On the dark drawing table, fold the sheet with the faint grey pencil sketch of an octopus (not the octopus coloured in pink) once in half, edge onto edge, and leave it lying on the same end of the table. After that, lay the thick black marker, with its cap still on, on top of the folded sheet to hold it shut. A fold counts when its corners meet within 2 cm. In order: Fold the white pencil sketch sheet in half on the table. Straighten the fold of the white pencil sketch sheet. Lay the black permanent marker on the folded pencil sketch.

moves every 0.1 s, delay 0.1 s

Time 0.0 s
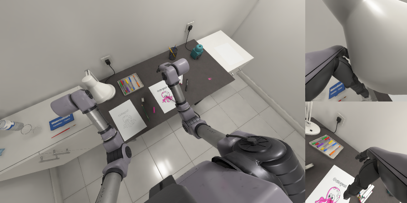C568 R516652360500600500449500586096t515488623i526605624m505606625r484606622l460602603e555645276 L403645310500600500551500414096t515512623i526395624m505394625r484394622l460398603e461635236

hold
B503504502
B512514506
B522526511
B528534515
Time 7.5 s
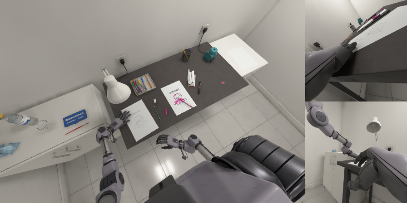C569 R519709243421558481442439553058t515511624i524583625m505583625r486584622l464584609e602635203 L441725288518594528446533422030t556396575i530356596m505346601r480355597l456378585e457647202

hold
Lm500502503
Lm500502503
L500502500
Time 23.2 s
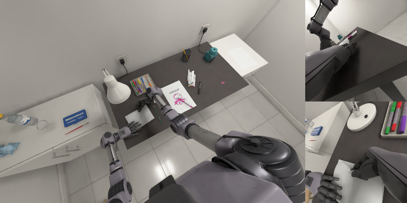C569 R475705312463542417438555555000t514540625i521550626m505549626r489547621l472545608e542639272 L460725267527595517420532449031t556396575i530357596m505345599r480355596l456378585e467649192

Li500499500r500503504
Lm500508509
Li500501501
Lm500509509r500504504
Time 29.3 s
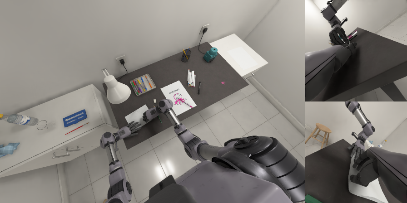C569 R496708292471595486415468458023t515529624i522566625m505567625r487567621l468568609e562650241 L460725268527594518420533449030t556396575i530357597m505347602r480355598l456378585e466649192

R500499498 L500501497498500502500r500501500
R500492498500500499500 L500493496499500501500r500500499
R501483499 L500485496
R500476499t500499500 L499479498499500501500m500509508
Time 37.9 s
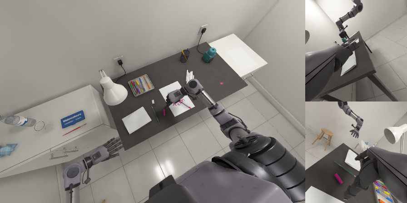C569 R535689315472595486415469458070t515488623i525601626m505544575r489540566l473537560e608643266 L435698233524596517422529445029t556396575i530357597m505346602r480355597l456378585e436640143

B497444500
B497449500
B497460500
B499477500
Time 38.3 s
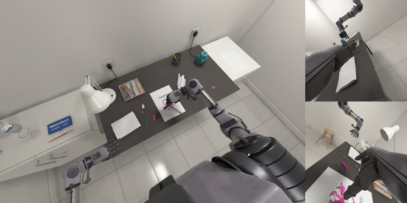C569 R537683313472595486415469458070t515488623i525600626m505544575r489540566l473537560e608637263 L436693231524596517422530445029t556396575i530357597m505346602r480355597l456378585e435635141

hold
hold
hold
hold
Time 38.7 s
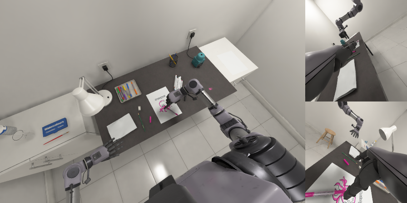C569 R531685312472595486415469458070t515488623i525600626m505544575r489540566l473537560e603638262 L430694230524596517422529445029t556396575i530357597m505346602r480355597l456378585e430636140

hold
hold
hold
hold
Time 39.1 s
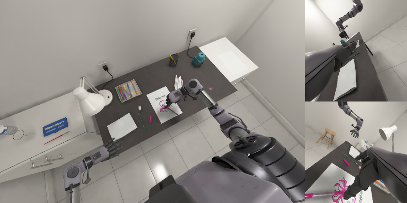C569 R531684313472595486415469459070t515488623i525600626m505544575r489540566l473537560e602637263 L429693231524596517422529445029t556396575i530357597m505346602r480355597l456378585e429635142

hold
hold
hold
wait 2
R509502507t500507502i500501500
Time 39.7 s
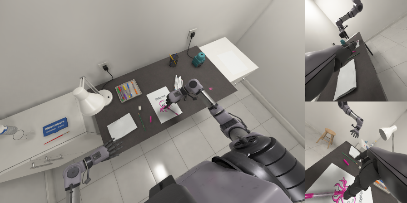C569 R531684313472595486414469459070t515488623i525600626m505544575r489540566l473537560e602637263 L429693231524596517422529445029t556396575i530357597m505346602r480355597l456378585e429635142

R519505515t500510502i500497500
R531507524t500513501i499494499
R539509530t500512499i499491500
R543510533t500510495i499491497
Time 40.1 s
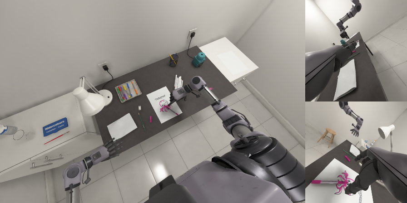C569 R540686320472595486415469459055t515499625i525595626m505544575r489540566l473537560e605634267 L429693231524596517422530445029t556396575i530357597m505346602r480355597l456378585e429635142

R544511534t500509491i499490493
R544512534t500509487i499489488
R541512532500502498500t500510488i499490486
R535512527501508496500t500510492i499491490
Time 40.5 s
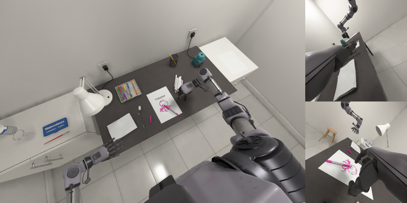C569 R558691334471595486415468459035t515512614i524581617m505544575r489540566l473537560e604629278 L429693231524596517422529445029t556396575i530357597m505346602r480355597l456378585e429635142

R526513520501513493500t500504497i500497496
R518513512501516491500t501503499i500497499
R511512508501517491500t501503499m500500499
R509511507502518491500t501506499i500495499m500500498r500500498l500501498
